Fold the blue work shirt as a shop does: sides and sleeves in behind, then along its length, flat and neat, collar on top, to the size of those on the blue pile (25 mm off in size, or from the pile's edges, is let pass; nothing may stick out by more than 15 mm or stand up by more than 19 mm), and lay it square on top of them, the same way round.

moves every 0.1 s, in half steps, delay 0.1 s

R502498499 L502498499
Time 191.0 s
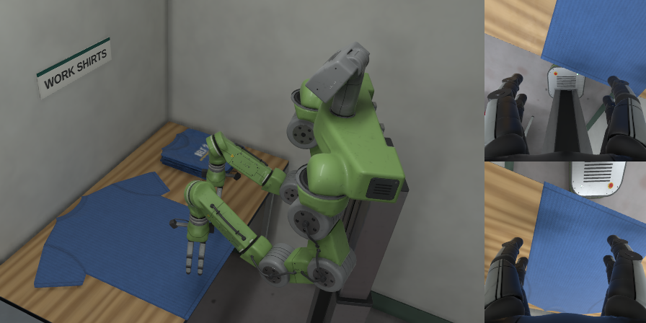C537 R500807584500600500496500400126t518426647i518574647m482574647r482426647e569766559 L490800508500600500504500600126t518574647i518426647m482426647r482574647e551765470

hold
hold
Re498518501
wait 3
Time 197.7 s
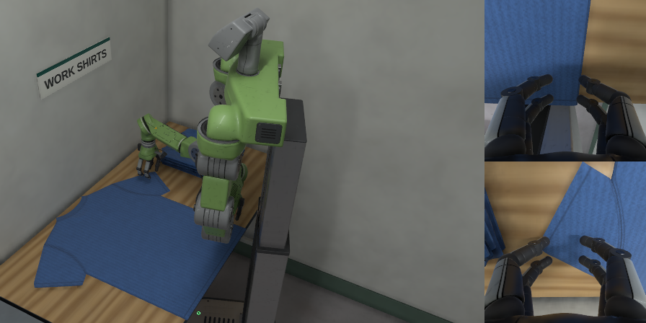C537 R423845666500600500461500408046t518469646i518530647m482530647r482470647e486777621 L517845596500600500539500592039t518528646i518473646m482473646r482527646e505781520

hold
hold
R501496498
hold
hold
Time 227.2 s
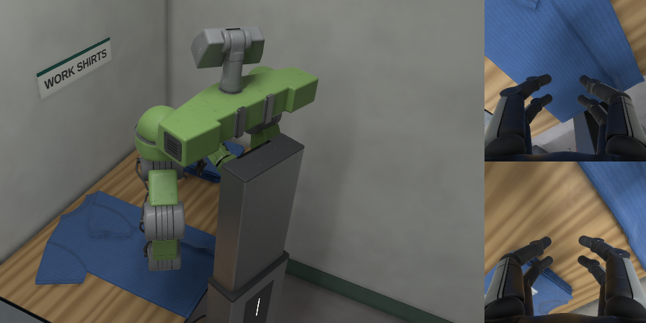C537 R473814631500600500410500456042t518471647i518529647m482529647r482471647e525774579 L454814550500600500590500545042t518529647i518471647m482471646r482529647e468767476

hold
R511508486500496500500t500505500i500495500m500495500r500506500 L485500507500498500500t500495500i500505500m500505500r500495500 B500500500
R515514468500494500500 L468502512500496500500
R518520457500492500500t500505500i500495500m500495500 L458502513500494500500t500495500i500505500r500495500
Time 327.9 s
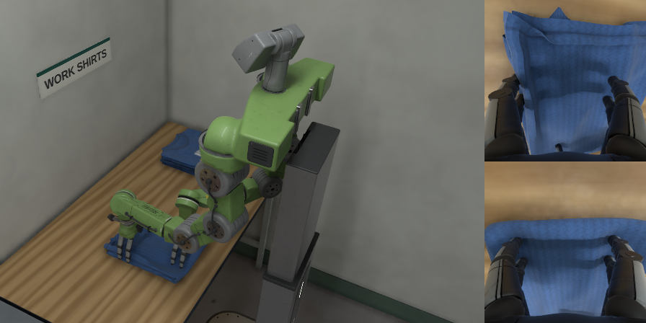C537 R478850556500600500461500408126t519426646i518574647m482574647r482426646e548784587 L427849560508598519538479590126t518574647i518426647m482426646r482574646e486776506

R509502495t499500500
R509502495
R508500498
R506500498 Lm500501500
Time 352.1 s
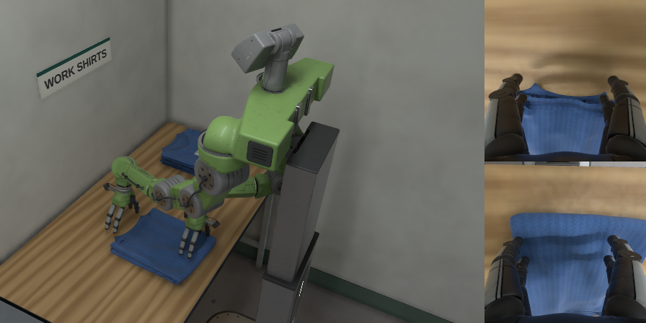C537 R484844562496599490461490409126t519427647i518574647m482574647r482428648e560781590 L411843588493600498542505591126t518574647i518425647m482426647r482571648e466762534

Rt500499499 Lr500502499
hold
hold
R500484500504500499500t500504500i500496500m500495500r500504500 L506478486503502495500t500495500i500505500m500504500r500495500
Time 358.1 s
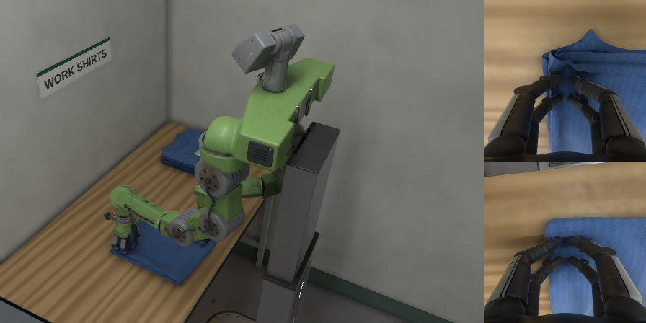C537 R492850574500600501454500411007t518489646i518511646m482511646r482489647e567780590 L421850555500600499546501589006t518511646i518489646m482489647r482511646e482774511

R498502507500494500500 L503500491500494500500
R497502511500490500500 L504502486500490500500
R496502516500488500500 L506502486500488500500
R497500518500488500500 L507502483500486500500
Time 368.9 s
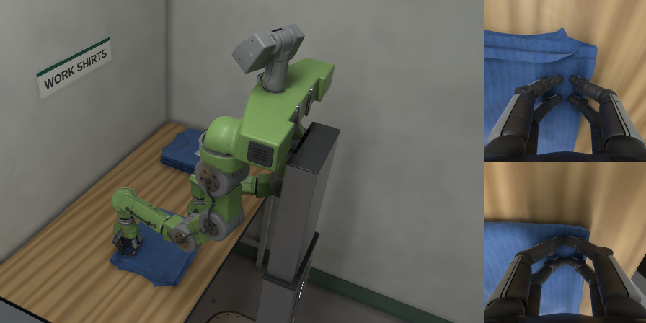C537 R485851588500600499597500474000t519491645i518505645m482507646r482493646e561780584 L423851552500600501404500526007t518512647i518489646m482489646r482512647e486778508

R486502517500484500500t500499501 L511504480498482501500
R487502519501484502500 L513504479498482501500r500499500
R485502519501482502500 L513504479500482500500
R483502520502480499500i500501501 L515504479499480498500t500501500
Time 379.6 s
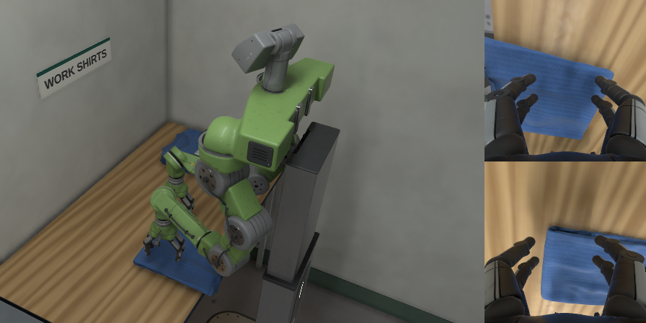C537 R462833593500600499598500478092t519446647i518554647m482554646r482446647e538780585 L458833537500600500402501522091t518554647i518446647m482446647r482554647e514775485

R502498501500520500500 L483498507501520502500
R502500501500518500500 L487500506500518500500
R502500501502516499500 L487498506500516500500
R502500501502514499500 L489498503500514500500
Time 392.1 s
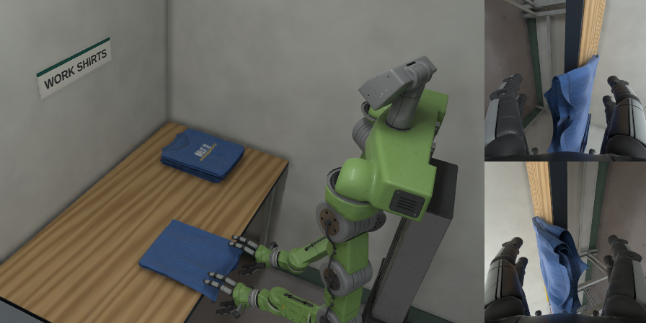C537 R527859562414534537532594487126t518426647i518574647m482574646r482426646e636786555 L507859515413534537468406513126t519574647i518426647m482426647r482574647e593786444

R494502502508500520500 L495500504508500519500
R494502502508500519500 L492502502508498519500
R492502502507500517500 L492502502507498517500
R493502504507500515500 L493502504507500515500
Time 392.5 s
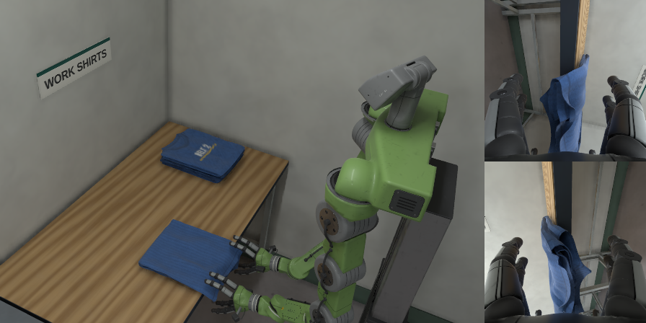C537 R525859563410519539518598493126t518426647i518574647m482574646r482426646e629788553 L505859516410520538481402507126t519574647i518426647m482426647r482574647e588787451

R493502504506500513500 L494502502504500513500
R494500502505500511500 L494500502503500511500
R494500502503500511500 L494500502505500511500
R496500501503500510500 L496500501505500509500
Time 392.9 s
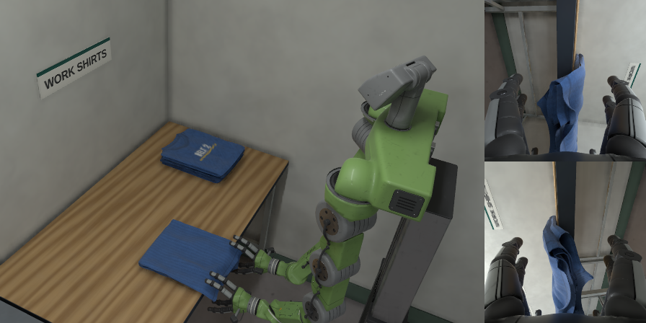C537 R524859563408509539508600496126t518426647i518574647m482574646r482426646e620788550 L504859517408510538491401504126t519574647i518426647m482426647r482574647e584788458

R498500501504500505500 L497500503502500506500
L498500501501500504500
R500500500501500502500
L502498499
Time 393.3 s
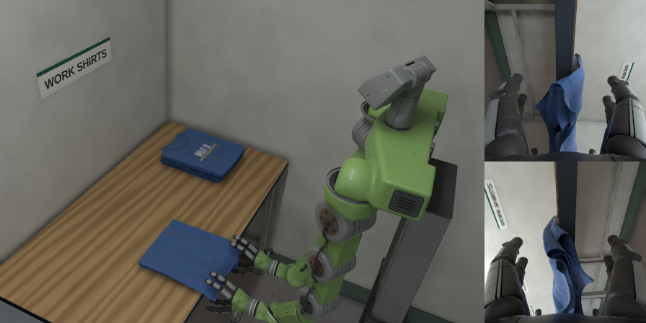C537 R523859563408506539506600498126t518426647i518574647m482574646r482426646e616788549 L503859517408507539494400502126t519574647i518426647m482426647r482574647e582788461

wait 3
Rt500505500i500495500m500495500r500506500 Lt500494500i500505500m500505500r500495500
R500498500 L500498500
Rt500505500m500495500r500505500
R499496502t500504500i500496500m500496500r500505500 L500498500t500497500i500503500m500504500r500496500
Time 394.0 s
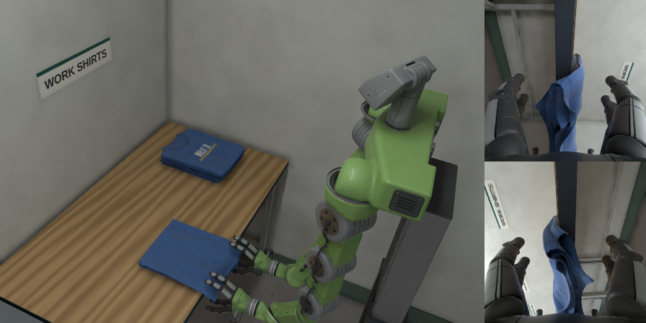C537 R523859563408506539505600498123t518430647i518569647m482569647r482432647e616788549 L503859517408507539494400502122t519568647i518431647m482431647r482569647e582788461

Ri500496500m500495500r500505500 L498496501501500502500t500497500i500504500m500504500r500496500
R498496501t500503500i500496500r500505500 Lm500504500r500496500
Rt500503500i500496500m500496500r500505500 L500498500t500497500i500503500m500504500r500496500
R500496500t500503500i500496500m500496500r500505500 L500498500i500503500m500504500r500496500
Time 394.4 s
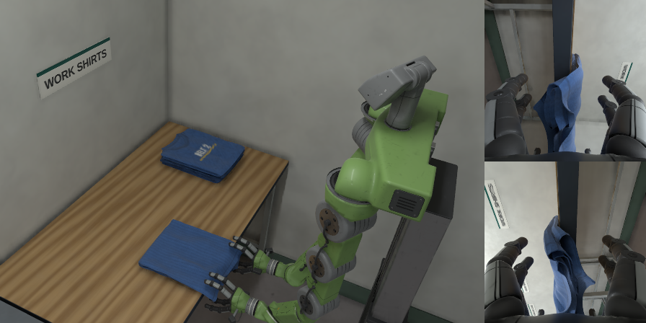C537 R522858564408506539505600498115t518435647i518565647m482564647r482437647e617788549 L503859517408506539494400502114t519565647i518435647m482436647r482565647e582788461

Rt500503500m500496500r500505500 L500496500t500497500m500504500r500496500
R502496499t500503500i500497500m500496500r500505500 L502494499i500503500m500504500r500496500
R502496499t500503500i500497500m500496500r500505500 Lt500497500i500503500m500504500r500496500
R502496499t500503500i500497500m500496500r500505500 L502496499501500502500t500497500i500503499m500504500r500496500
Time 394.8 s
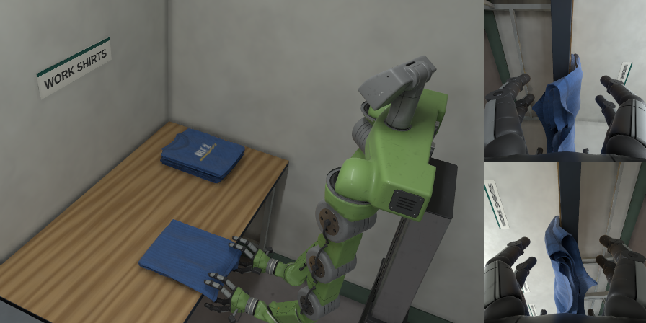C537 R522858564408506539505600498106t518439647i518561647m482559647r482443647e618788549 L503858517408506539494400502107t519562647i518438647m482440647r482560647e582788460

R502496499t500503500i500496500m500496500r500505500 L500494500t500497500i500503499m500504500r500496500
R502494499t500504500m500496500r500505500 L500494500t500497500i500503500m500504500r500496500
Rt500504500i500496500m500495500r500505500 Lt500497500i500504500m500504500r500496500
R501496498t500504500i500496500m500495500r500505500 L502496499t500497500i500505500m500504500r500496500
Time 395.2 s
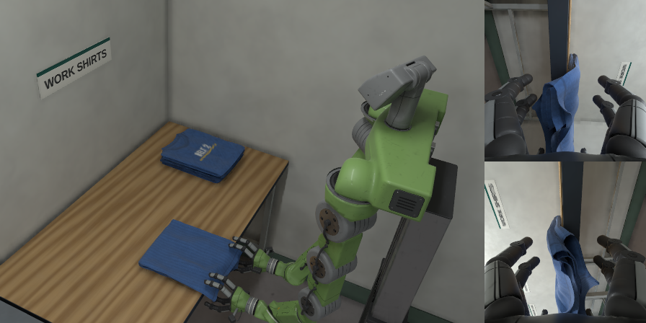C537 R522857564408506539505600498098t518443647i518557647m482555647r482449647e619788550 L502857517408505539495400502100t519558647i518442647m482445647r482555647e583788460

R502496499t500503500m500495500r500505500 L502496499t500497500m500504500r500496500
R502496499t500503500i500496500m500495500r500505500 L502496499t500497500i500504500m500504500r500496500
R502496499t500504500i500496500m500495500r500505500 L502496499t500497500i500505500m500504500r500496500
R500496500t500504500i500496500m500495500r500505500 L502494499t500496500i500505500m500504500r500496500
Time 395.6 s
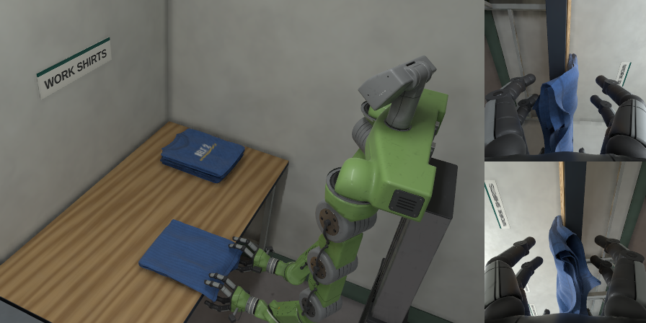C537 R522856564408506539505600498090t518447647i518553647m482549647r482454647e620788550 L503856517408505539495400502091t519554647i518447647m482449647r482551647e583788459

R500496500t500504500i500496500m500495500r500505500 Lt500496500i500505500m500504500r500496500
R502496499t500504500i500496500m500495500r500505500 Lt500496500i500505500m500505500r500496500
Rt500504500i500496500m500495500r500505500 Lt500497500i500505500r500496500
Rt500504500i500496500m500495500r500505500 Lt500497500i500505500m500505500r500496500
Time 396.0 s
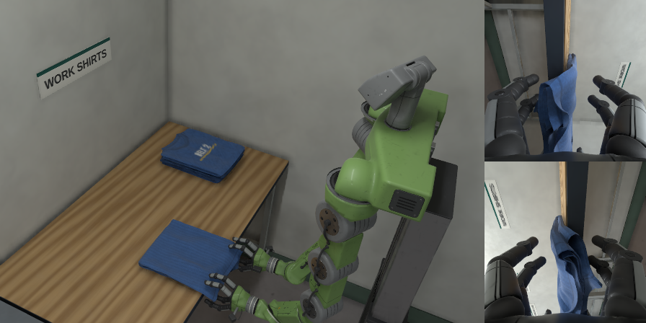C537 R522856564408506539505600498081t518452647i518548647m482544647r482460647e621788550 L503856517408505539495400502081t519550647i518453647m482454647r482547647e584788458

Rt500504500i500496500m500495500r500505500 Lt500496500i500505500m500505500r500496500
Rt500504500i500496500m500495500r500505500 Lt500496500i500505500m500505500r500495500
Rt500504500i500496500m500495500r500505500 Lt500496500i500505500m500505500r500495500
Rt500504500i500495500m500495500r500505500 Lt500496500i500505500m500505500r500495500
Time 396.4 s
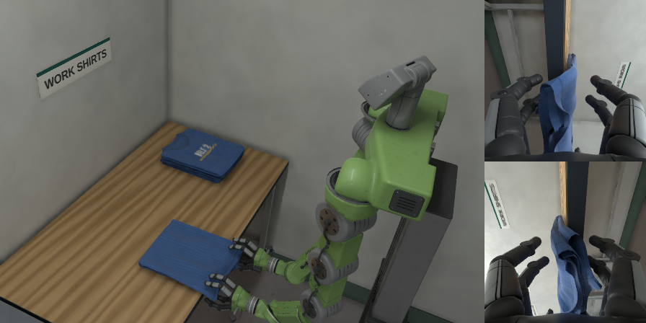C537 R522856564408506539505600498072t518457647i518544647m482538647r482465647e621788550 L503856517408505539495400502071t519545647i518458647m482459647r482542647e584788458

Rt500505500i500495500m500495500r500505500 Lt500495500i500505500m500505500r500495500
Rt500505500i500495500m500495500r500505500 Lt500495500i500505500m500505500r500495500
Rt500505500i500495500m500495500r500505500 Lt500495500i500505500m500505500r500495500
Rt500505500i500495500m500495500r500505500 Lt500495500i500505500m500505500r500495500
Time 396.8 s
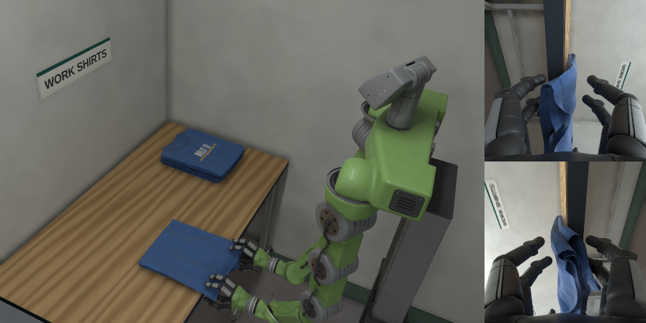C537 R522856564408506539505600498061t518462647i518539647m482533647r482471647e621788550 L503856517408505539495400502060t519540647i518464647m482464647r482536647e584788458

Rt500505500i500495500m500495500r500505500 Lt500495500i500505500m500505500r500495500
Rt500505500i500495500m500495500r500505500 Lt500495500i500505500m500505500r500494500
Rt500506500i500495500m500495500r500505500 Lt500495500i500505500m500506500r500494500
Rt500506500i500494500m500495500r500505500 Lt500495500i500505500m500506500r500494500
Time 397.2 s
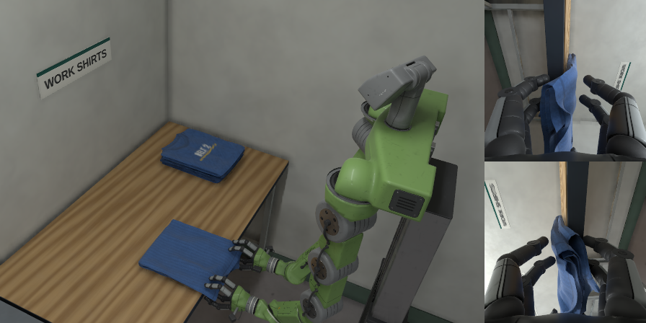C537 R522856564408506539505600498049t518468647i518533647m482527647r482477647e621788550 L503856517408505539495400502049t519534647i518469647m482470647r482531647e584788458

Rt500506500i500494500m500495500r500505500 Lt500495500i500505500m500506500r500494500
Rt500506500i500494500m500495500r500505500 Lt500495500i500505500m500506500r500494500
Rt500506500i500499500m500495500r500505500 Lt500495500i500505500m500506500r500494500
Rt500506500m500495500r500505500 Lt500495500i500505500m500506500r500494500
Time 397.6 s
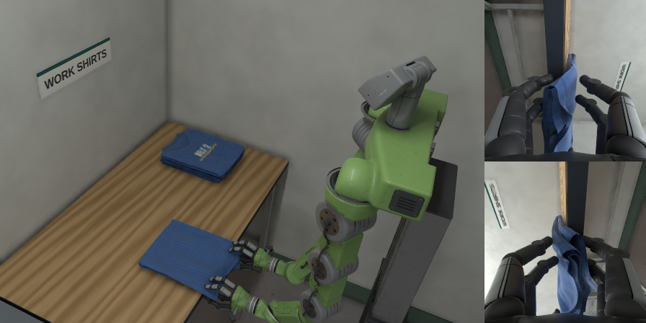C537 R522856564408506539505600498036t518476647i518527647m482521647r482482647e621788550 L503856517408505539495400502037t519528647i518475647m482476647r482524647e584788458

Rt500506500m500495500r500505500 Lt500495500i500505500m500506500r500494500
Rt500506500m500495500r500505500 L500498500t500495500i500505500m500506500r500494500
Rt500506500m500495500r500505500 Lt500495500i500505500m500506500r500494500
Rt500506500m500495500r500506500 Lt500495500i500505500m500506500r500494500
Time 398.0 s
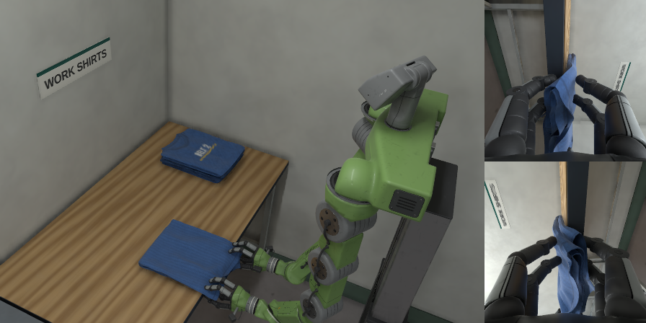C537 R522856564408506539505600498031t518482647i518528647m482516647r482487647e621788550 L503856517408505539495400502025t519521647i518480647m482483647r482517647e584788458

Rt500507500m500495500r500506500 Lt500495500i500505500m500506500r500494500
Rt500507499m500494499r500507499 Lt500495500i500505500m500507499r500493499
Rt500507499m500494500r500508499 Lt500495500i500505500m500507499r500493499
Rt500507499m500494499r500509498 Lt500494500i500506500m500507499r500492499
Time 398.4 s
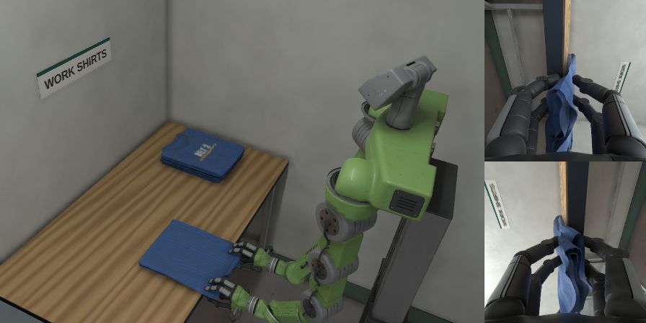C537 R522856564408506539505600498024t518489647i518529647m482512647r482490648e621788550 L503856517408505539495400502014t519516647i518486647m482488647r482513648e584788458

Rm500494499r500504498 Lt500494500i500506500m500507499
Rt500506500m500492499 Lt500494500i500506500m500508499r500497499
Rt500507499 Lt500494499i500506499m500504498
Rt500502499 L500500500t500493499i500507499
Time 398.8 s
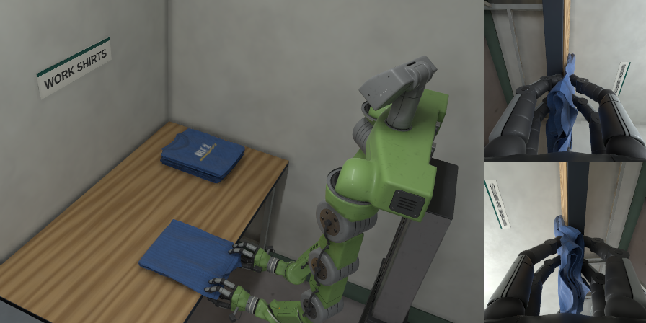C537 R523856564408506539505600498021t518492648i518529647m482510648r482489649e621788550 L503856517408505539495400502005t519511648i518490648m482489649r482513649e584788458

Rm500491498 Lt500497499i500508499
Rt500515492i500482494m500480490r500521490 Lt500491496i500511495m500513495r500487495
Rt500527485i500466486m500466478r500536478 Lt500479489i500528484m500530484r500470484
Rt500534478i500457477m500457466r500547465 Lt500468481i500540471m500542472r500458472
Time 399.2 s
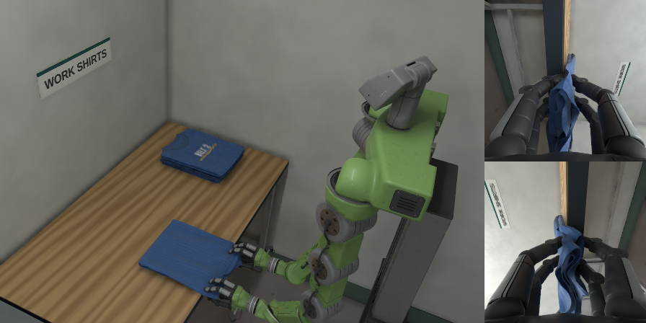C537 R522855564408505539505600498006t518496646i518518644m482507647r482489648e621788550 L503856517408505539495400502003t519511648i518492647m482491647r482512648e584788458

Ri500467482r500546466 Lt500466478i500543467m500545467r500455467
Rm500458468
Li500542468
hold
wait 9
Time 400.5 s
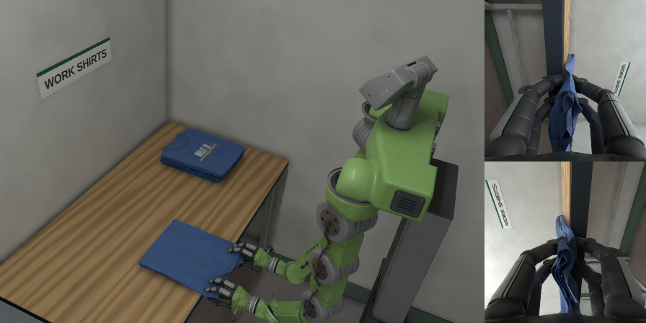C537 R522855564408505539504600499003t518496646i518515643m482507647r482489648e621788550 L503856517408505539495400502001t518510648i518493647m482492647r482512647e584788458

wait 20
R501502502 L500494500499500498500
R501494502497500497500 L500488500
R502488501496500495500t500530480 L500482500499500498500
R502482501496500495500 L500478500499500496500
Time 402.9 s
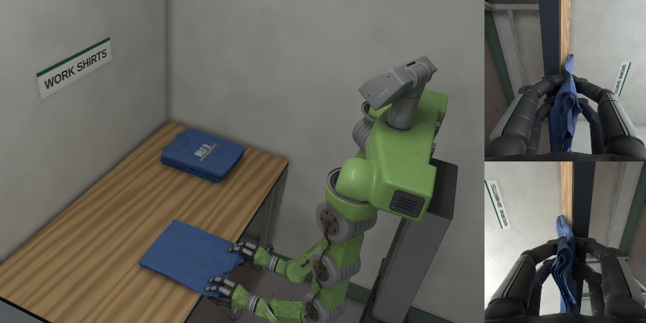C537 R522853564408507539507600498002t518497646i518515643m482507647r482490648e625788551 L503853517408507539494400503001t518510647i518492647m482492647r482512647e586788454

R502476501497500497500 L500472500499500496500
R502470499499498496500 L502470499499500496500
R500466500498498494500 L502468499499500496500
R500466500496500493500 L500464500499500496500
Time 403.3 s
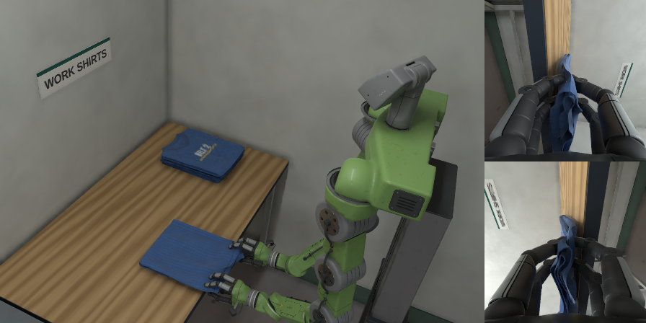C537 R522847564408511538510599496002t518497646i518515643m482507647r482490648e634787553 L502847517408510539490401504001t518510647i518492647m482492647r482512647e591787448

R498462501496500493500 L498462499498500492500
R498460501495500491500 L496460501495500491500
R495456504495500489500 L495456504495500489500
R491452505497500489500 L492452502495500489500r500455468
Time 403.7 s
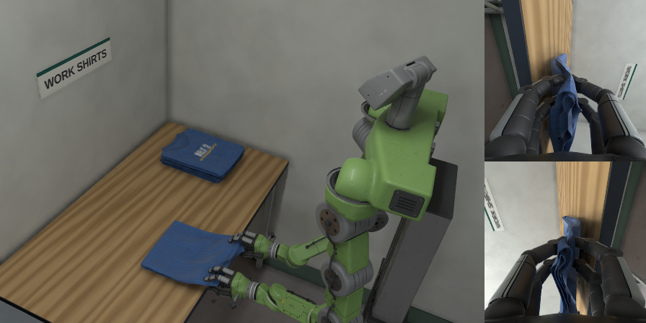C537 R521839565410520538518598492002t518497646i518515643m482507647r482490648e641785555 L501839518409518538483402507001t519510647i518492647m482492647r482512647e596785442

R489450505496500487500 L490450503497500489500
R487450506494500487500 L487450506496500487500
R485448507494500487500 L485448507493500485500
R483446507493500485500 L485444507493500485500
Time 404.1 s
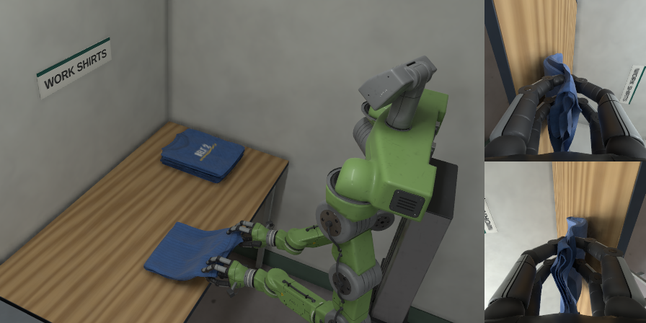C537 R518828566412530537527595488002t518497646i518515643m482507647r482490648e645783554 L499828519412529537473404511001t519510647i518492647m482491647r482511647e599782439

R483444507493500483500 L485442507493500485500
R485442507493502483500 L485440507493500483500
R487442506493500483500 L487440506493500483500
R489440505492500481500e481500491 L489438505492502481500
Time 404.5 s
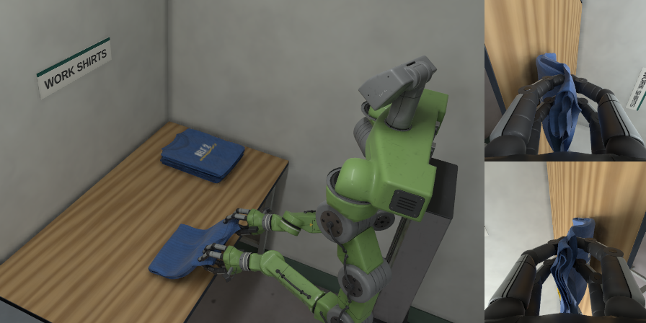C537 R515816568416542535539591483002t518498646i518516643m482507647r482490648e644781552 L495815520416541535462409516001t519510647i518492647m482491647r482511647e599779441

R489436505492500480500 L490438507492502480500
R489434505494500479500 L490434509492500480500e479500527
R492434509494500479500e476500497 L492432509490500480500e472498533
R493436511492500480500 L493432511490500480500
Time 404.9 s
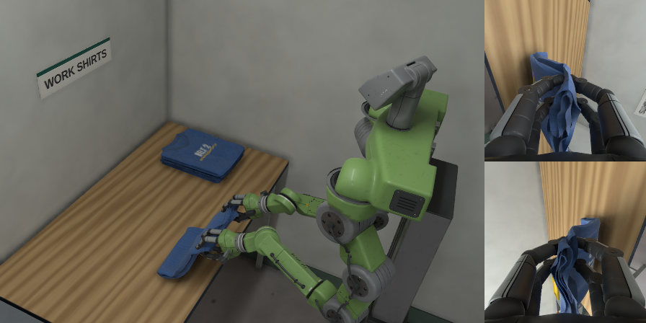C537 R513802569424556532552583478002t518498646i518516643m482507647r482490647e637781551 L493801522423556532449417521001t519509647i518492647m482491648r482510647e595777447

R493434511491500478500 L493434511492500480500
R495436510491500478500 L497436509492500480500m500545466
R499438511492500480500 L498438509492500480500
R503440511492500481500 L501438510492500481500
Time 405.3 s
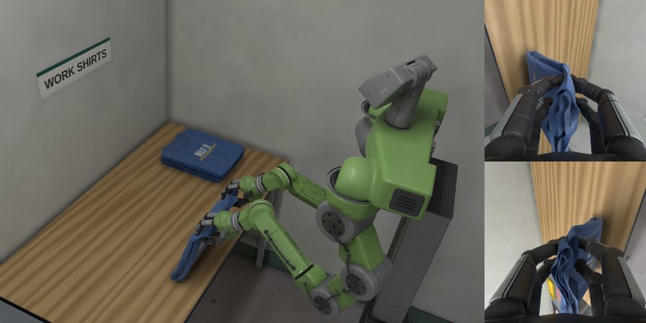C537 R512788571433569527564572473002t518498646i518516643m482508647r482490647e623779550 L493788524433568529437427526001t519509647i518492647m482491648r482510647e586774456

R510442512495502485500 L509442510493500483500i500543467
R518444511496502487500 L519442509494500487500r500457469
R529444512497500489500 L528444510495500491500
R537446512497500490500m500457467 L534446511495498491500
